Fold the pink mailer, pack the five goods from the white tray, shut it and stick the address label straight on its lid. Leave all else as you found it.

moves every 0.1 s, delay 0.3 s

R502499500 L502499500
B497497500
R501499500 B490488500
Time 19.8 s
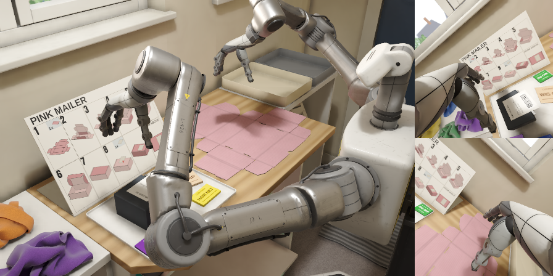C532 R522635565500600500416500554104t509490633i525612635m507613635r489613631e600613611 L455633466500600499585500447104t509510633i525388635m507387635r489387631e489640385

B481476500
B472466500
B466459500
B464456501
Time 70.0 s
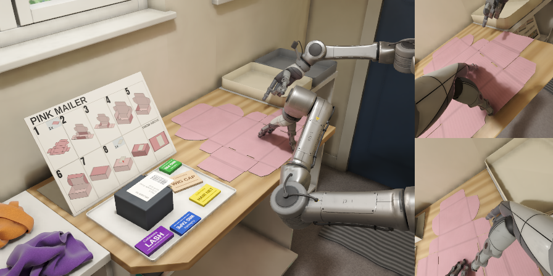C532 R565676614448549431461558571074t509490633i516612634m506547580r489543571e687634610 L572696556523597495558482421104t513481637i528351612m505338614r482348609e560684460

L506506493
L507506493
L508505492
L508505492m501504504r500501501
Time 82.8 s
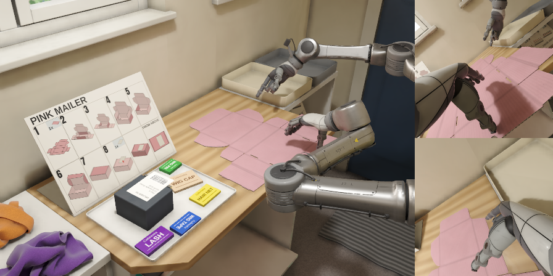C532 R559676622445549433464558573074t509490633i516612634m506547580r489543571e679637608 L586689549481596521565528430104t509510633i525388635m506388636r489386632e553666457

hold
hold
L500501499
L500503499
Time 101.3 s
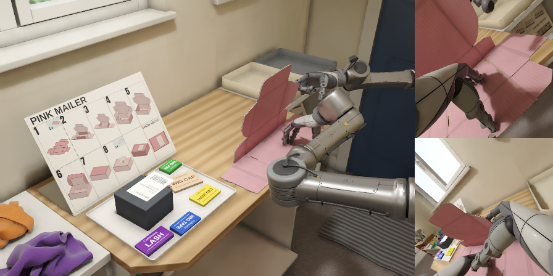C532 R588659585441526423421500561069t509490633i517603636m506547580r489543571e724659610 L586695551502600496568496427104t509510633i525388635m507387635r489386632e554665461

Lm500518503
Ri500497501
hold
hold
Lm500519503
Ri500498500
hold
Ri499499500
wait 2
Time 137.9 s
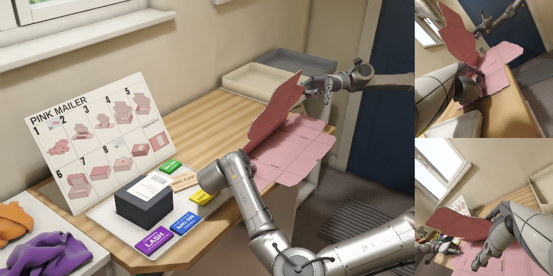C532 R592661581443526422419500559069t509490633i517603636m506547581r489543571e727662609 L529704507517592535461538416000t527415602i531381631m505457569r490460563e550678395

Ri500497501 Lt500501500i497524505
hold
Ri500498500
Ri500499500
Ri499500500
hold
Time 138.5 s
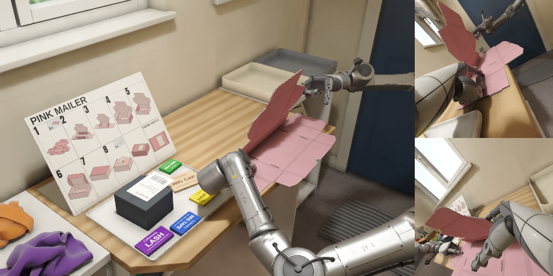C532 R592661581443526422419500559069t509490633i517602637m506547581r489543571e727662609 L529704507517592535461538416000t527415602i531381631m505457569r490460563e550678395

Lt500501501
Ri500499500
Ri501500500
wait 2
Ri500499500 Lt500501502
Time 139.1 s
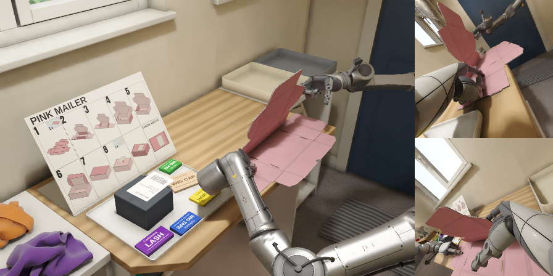C532 R592661581443526422419500559070t509490633i516604636m506547581r489543571e727662609 L529704507517592535461538416000t527415602i531381631m505457569r490460563e550678395

Ri500499500 Li498524506
Ri500499500
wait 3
Ri500498500
hold
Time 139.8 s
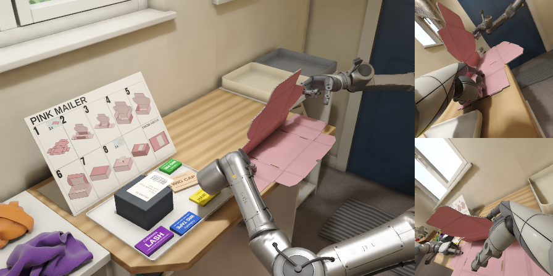C532 R592661581443526422419500559070t509490633i517605635m506547581r489543571e727662609 L529704507517592535461538416000t527415602i531381631m505457569r490460563e550678395

Ri500497501
Ri500496501 Lt500500501
hold
Ri500496501 Li497524505
Lt500501500
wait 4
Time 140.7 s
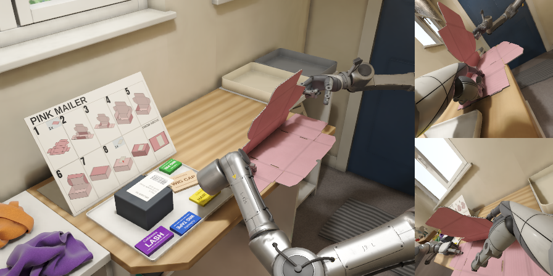C532 R592661581443526422419500559069t509490633i516603637m506547581r489543571e727662609 L529704507517592535461538416000t527415602i531381631m505457569r490460563e550678395

Ri501498500
Ri501499500
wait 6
Ri500498500
Li498524506
hold
Ri500497501
hold
Ri500496501
hold
hold
Ri500498500
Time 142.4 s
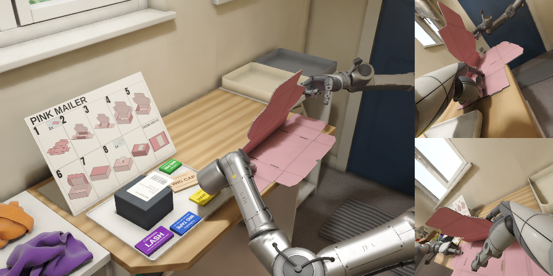C532 R592661581443526422419500559069t509490633i517602637m506547581r489543571e727662609 L529704507517592535461538416000t527415602i531381631m505457569r490460563e550678395

Li497524505
Ri500499500
hold
Lt500500501
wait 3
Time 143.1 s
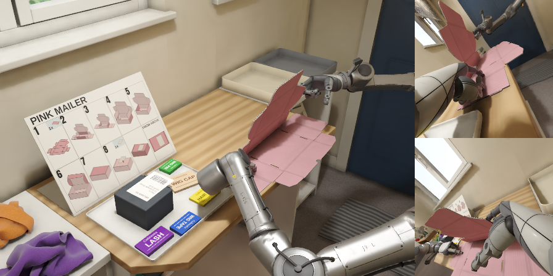C532 R592661581443526422419500559068t509490633i517601636m506547581r489543571e727662609 L529704507517592535461538416000t527415602i531381631m505457569r490460563e550678395

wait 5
R505502494500500501500
R511504489
R517507485500500501500 Lt500501501i497524506
R520511483
R522516483
R522519483i500497501e520519490
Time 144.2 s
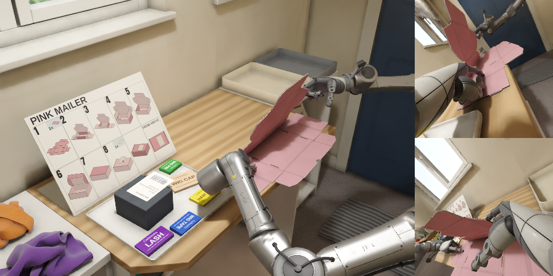C532 R597663577443525422419499559069t509490633i517602636m506547581r489543571e731663608 L529704507517592535461538416000t527415602i531381631m505457569r490460563e550678395

R520522483
R518524484
R515524486e513526488
R512523489i500498500
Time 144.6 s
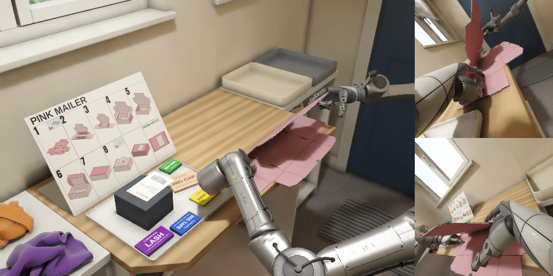C532 R606671571442525422419499559069t509490633i517602637m506547581r489543571e741668604 L529704507517592535461538416000t527415602i531381631m505457569r490460563e550678395

R509520492
R507516494i499497500 Lt500501500
R504511496
R501507497
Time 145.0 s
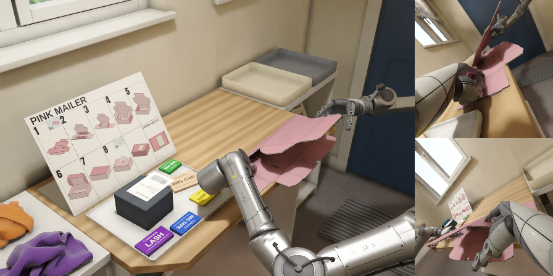C532 R612680566442525422419499559070t509490633i518604636m506547581r489543571e746677599 L529704507517592535461538416000t527415602i531381631m505457569r490460563e550678395

R500503498i498495501
R500501498i498494501 Li498525505
Lt500501501
Ri498493501
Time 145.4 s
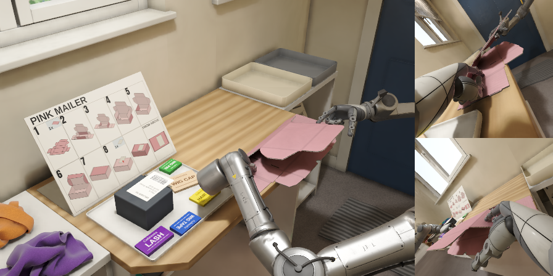C532 R613683565443525422419499559070t509490633i517605636m506547581r489543571e748680597 L529704507517592535461538416000t527415602i531381631m505457569r490460563e550678395

hold
Ri499493501 Lt500501501
hold
Li497524505
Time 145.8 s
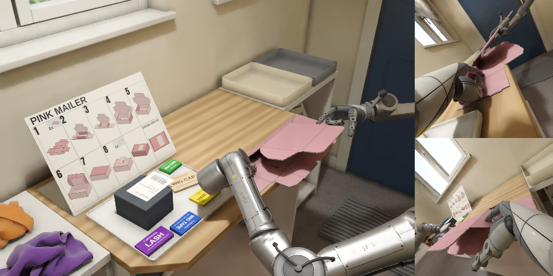C532 R613684565443525422419499559070t509490633i516605636m506547581r489543571e748680597 L529704507517592535461538416000t527415602i531382631m505457569r490460563e550678395

hold
hold
hold
Li497523506
hold
Lt500500502
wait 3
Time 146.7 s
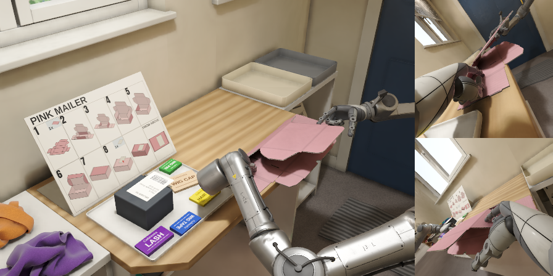C532 R613684565443525422419499559070t509490633i516604636m506547581r489543571e748680597 L529704507517592535461538416000t527415603i531381631m505457569r490460563e550678395

Lt500501500
hold
Li498524505
hold
hold
hold
Ri500494501
hold
hold
hold
hold
hold
Li497523505
hold
hold
hold
Ri499495501 Li497523506
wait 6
Ri499496501
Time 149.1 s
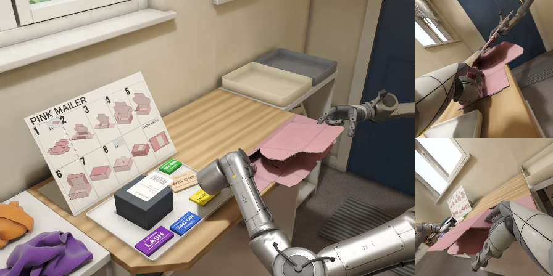C532 R613684565443525422419499559069t509490633i517603636m506547581r489543571e748680598 L529704507517592535461538416000t527415602i531381631m505457569r490460563e550678395

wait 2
Ri499497500 Li498524505
Ri499498500
Ri499499500
Ri499499500
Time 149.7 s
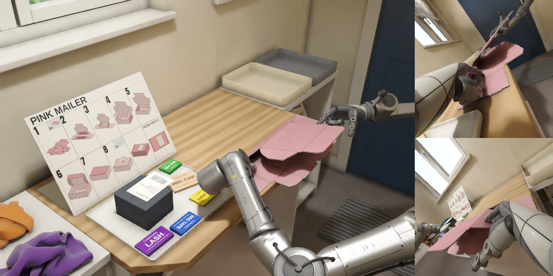C532 R613684565443525422419499559069t509490633i516603637m506547581r489543571e748680598 L529704507517592535461538416000t527415602i531381631m505457569r490460563e550678395

Ri499500500
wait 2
Ri499500499
Ri499501499
hold
Li497523505
Ri500499500
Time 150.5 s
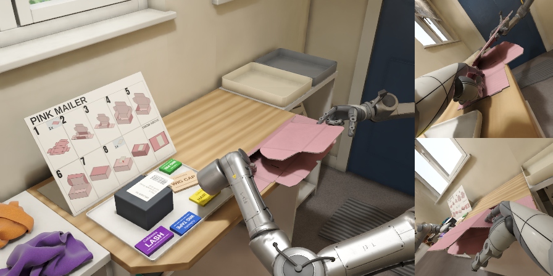C532 R613684565443525422419499559070t509490633i516604636m506547581r489543571e748680598 L529704507517592535461538416000t527415602i531382631m505457569r490460563e550678395

hold
Ri500498501 Lt500501500
Ri499497501
hold
Ri499497500 Lt500500501
Li497523506
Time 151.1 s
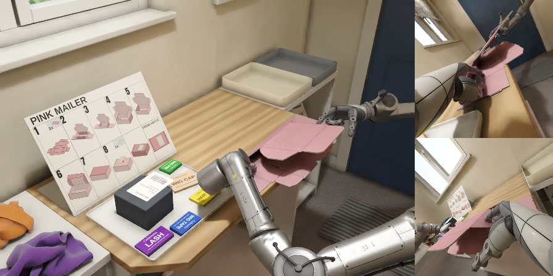C532 R613684565443525422419499559070t509490633i517604636m506547581r489543571e748680598 L529704507516592534461538416000t527415602i531381631m505457569r490460563e550678395

Ri499497501
Ri499496501
hold
hold
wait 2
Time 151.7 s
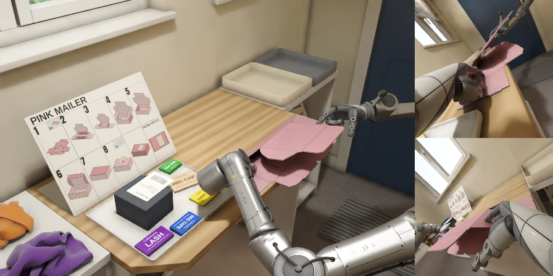C532 R613684565443525422419499559069t509490633i516603636m506547581r489543571e748680598 L529704507517592535461538416000t527415602i531381631m505457569r490460563e550678395

Ri499497500 Li498524505
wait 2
R497493499 Lt500501501
R494486500500500499500i500497501
R490480504i500497501
R486476508
R483473511
R481473512
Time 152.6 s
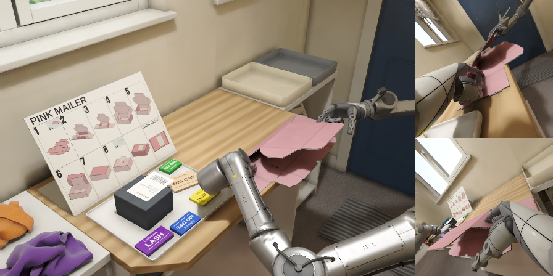C532 R611680566443525422419499559069t509490633i516602637m506547581r489543571e745675600 L529704507516592535461538416000t527415602i531382631m505457569r490460563e550678395

R482479512i500501500
R485485511 Li497523506
R489491508i500508498
R493495505i500510498
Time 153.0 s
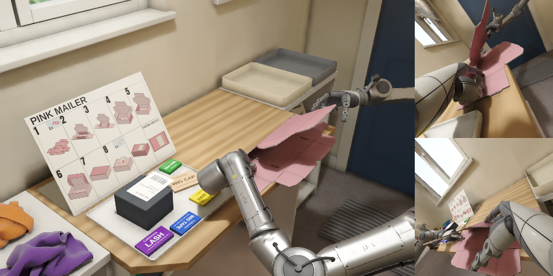C532 R604669570443525422419500559068t509490633i516600637m506547581r489543571e737668605 L529704507516592535461538416000t527415602i531382631m505457569r490460563e550678395

Ri500509498
R499499500
hold
hold
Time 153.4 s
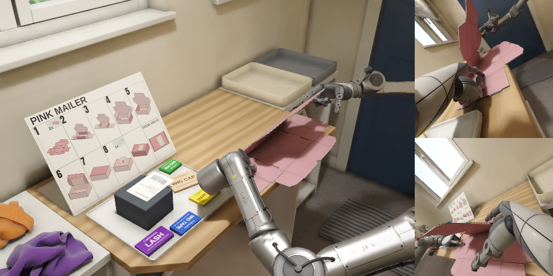C532 R600665574443525422419500559073t509490633i516611635m506547581r489543571e734668606 L529704507517592535461538416000t527415602i531381631m505457569r490460563e550678395

R500500499
Li498524505
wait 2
R495497504
R489494510
R483492513
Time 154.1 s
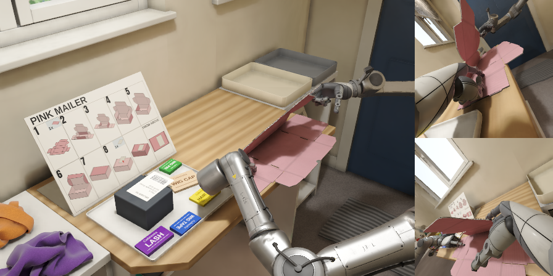C532 R600665574443525422419500559074t509490633i516612634m506547581r489543571e734668606 L529704507517592535461538416000t527415602i531381631m505457569r490460563e550678395

R479490515
R477490516
R476493517500500499500 Li497524506
R478494516498501497500
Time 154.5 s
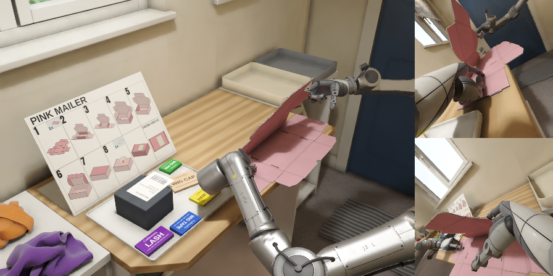C532 R595663578443525422419500559074t509490633i516612634m506547581r489543571e727669608 L529704507516592535461538416000t527415602i531382631m505457569r490460563e550678395

R481494514497502496500e481488505
R487496509498502497500
R493498505499502498500
R497500502
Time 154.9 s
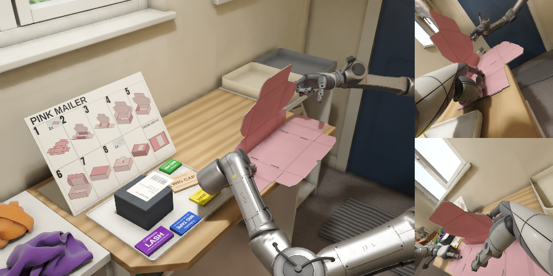C532 R585660585444525421419503559074t509490633i516612634m506547581r489543571e717668610 L529704507517592535461538416000t527415602i531381631m505457569r490460563e550677395

hold
Li497524505
R500499499
hold
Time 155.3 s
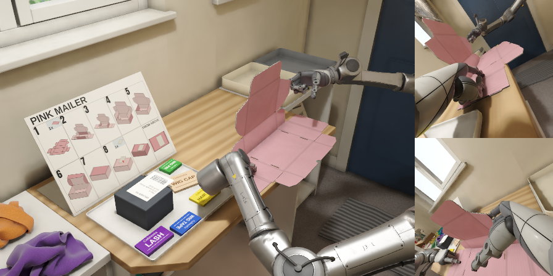C532 R582659588443525422420506560074t509490633i516612634m506547581r489543571e715666610 L529704507517592535461538416000t527415602i531381631m505457569r490460563e550677395

hold
hold
R504500505t501506501i500496501
R509501511501500499500t502509501i500493501
R517501511504501499500t502511500i500491500
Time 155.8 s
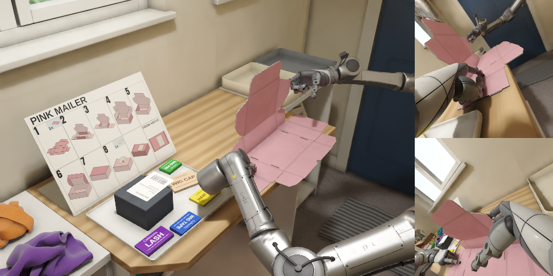C532 R582659587443525422420506560074t509490633i516612634m506547581r489543571e715666610 L529704507517592535461538416000t527415602i531381631m505457569r490460563e550677395

R522501506507501498500t502510500i500494499
R524502493511502497500t502510498i500495499
R522503479515503497500t502510495i500494499
R521502470516504496500t503510492i500501500
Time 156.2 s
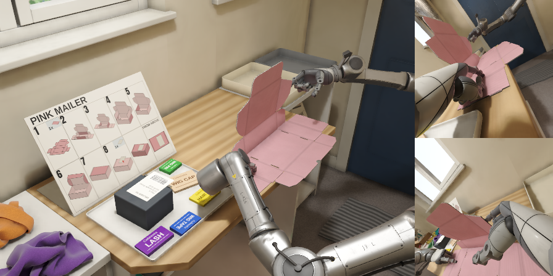C532 R589660592442531424421504561055t511503634i516600636m506547581r489543571e722664610 L529704507517592535461538416000t527415602i531382631m505457569r490460563e550677395

R520502466516504495500t502510491
R519504465516503495500t502509493
R518505466516503495500t500506502i501486501m500500499r500500499 Li498523506
R517506466516503495500t499512503i502470499m500500496r500500497
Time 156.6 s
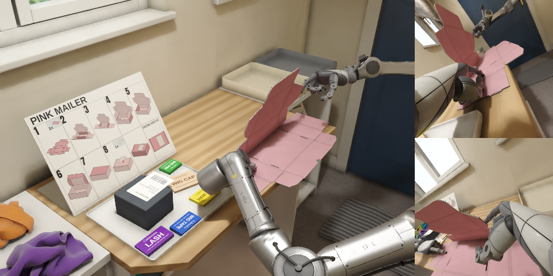C532 R598662582440549437425493566041t514517625i516601635m506547581r489543571e733643608 L529704507517592535461538416000t527415602i531382631m505457569r490460563e550677395

R514506466516503495500t501522498i504458494r500500497
R508508466516503495500t500516497i503475496m500500497r500500497 Lt500500499
R501509466516504495500t499505498i501495499m500500497r500500497 Lt500500499
R493511465517504496500t497483502i497520500m500500502r500500503 Lt500500501
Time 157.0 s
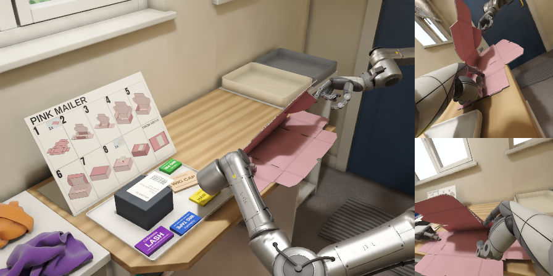C532 R607665568440565454428482567012t516532626i518573634m507547577r489543569e735632606 L529704507517592535461538416000t527415602i531381631m505457569r490460563e550677395

R486512464517503496500t498488499i498514494m500499504e425541517 Lt500500501i497523505
R482509465515500498500t499490498i499508491r500500504e417584509
R488505478509500499500t500496497m500500502e430622491 Li497524505
R499506498501503498500e456621475
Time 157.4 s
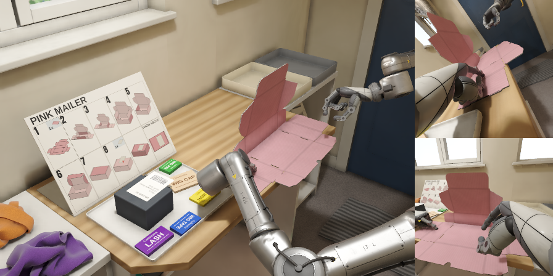C532 R605670555441577474430469565019t515526625i517577630m507547578r489543570e714642612 L529704507516592535461538416000t527415602i531381631m505457569r490460563e550678395

R504506505e481571479
hold
R500501500500501499500
hold
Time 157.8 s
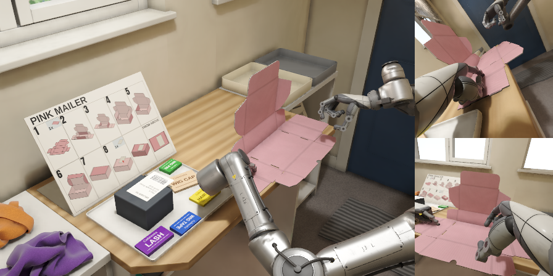C532 R603672551442579480431466564024t515522622i517578624m507547580r489543571e695683606 L529704507517592535461538417000t527414602i531381631m505457569r490460563e550678395

hold
hold
Li498524506
Lt500501500
hold
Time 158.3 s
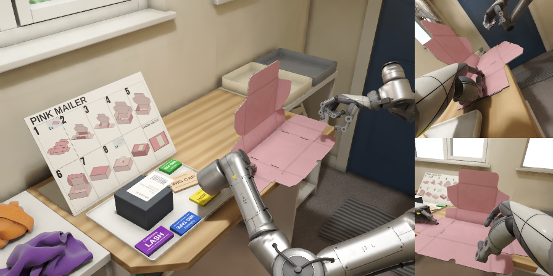C532 R603672551443580480431466564024t515522622i517578624m507547580r489543571e694684606 L529704507517592535461538416000t527415601i531381631m505457569r490460563e550678395

hold
R500500500 Lt500501501
hold
hold
R500500500 Lt500501502
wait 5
Li497525505
R499500499501500499500
R498501497502500497500
R496503495503500495500
R494504493504500494500
R492505490505501492500
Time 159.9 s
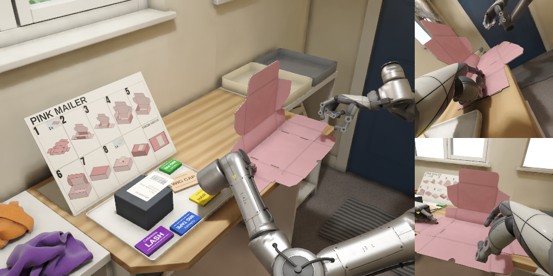C532 R603673551444581481430467564024t515522622i517578624m507547580r489543571e692683606 L529704507516592535461538416000t527415602i531382631m505457569r490460563e550678395

R490506487507501489500e462478498
R489507485508501488500e461468498
R489507485508501488500e461466497
R489507485507500489500e462467494 Li498524506
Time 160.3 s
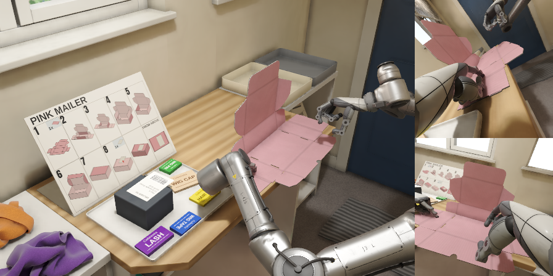C532 R600676547454588488427470562024t515522622i517578624m507547580r489543571e680677605 L529704507517592535461538416000t527415602i531382631m505457569r490460563e550678395

R488507485507500489500e463468491
R488508484508501489500e461469487
R486511479509501490500e457468480
R483515474510501493500e455468477
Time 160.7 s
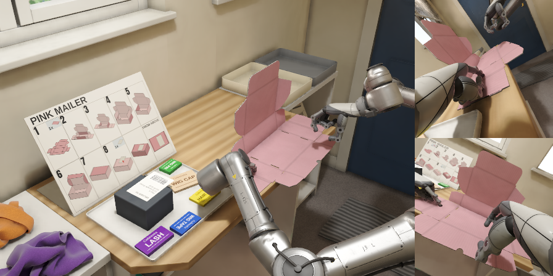C532 R596679541469595499423476559024t515522622i517578624m507547580r489543571e663663602 L529704507517592535461538416000t527415602i531381631m505457569r490460563e550678395

R481517469510501500500e454471471
R482518468510500505500e457476467 Le499501504
R484518470509500508500e460480466
R487518473508500510500e465477464 Li497525505
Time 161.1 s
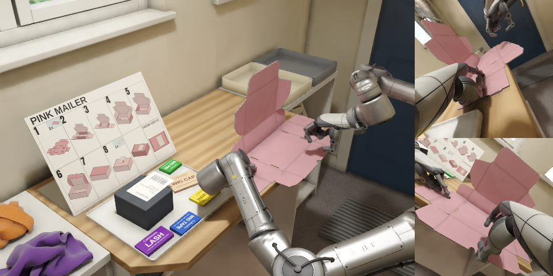C532 R589686531478596514423474557024t515522622i517578624m507547580r489543571e644649591 L529704507517592535461538416000t527415602i532381631m505457569r490460563e550678395

R490519478508500511500e468472462
R492518483507499510500e472470460 Lt500501500
R494514488506499509500e477471462
R497512491505500507500e481479465 Lt500501501
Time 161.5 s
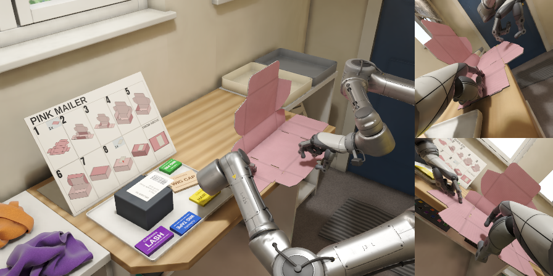C532 R583694519464590526428456553024t515522622i517578624m507547580r489543571e628639575 L529704507517592535461538416000t527414602i531381631m505457569r490460563e550678395

R498509494504500504500e486486472 Li497525506
R499506497502500502500e492490481
R500503499
R500500500500500500500 Lt500501502
